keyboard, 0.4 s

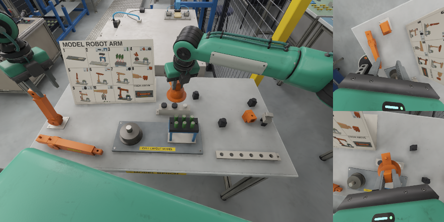R 43 428 460, -9 97 24, 96 2 29, 20. L -403 371 384, 0 100 0, 55 0 84, 44. Base. Head 17 52. Camera 623, 0 79 61, 100 0 0

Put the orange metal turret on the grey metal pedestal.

R> a61 f1 s31 q16 x20 L> a65 r20 w19 q16
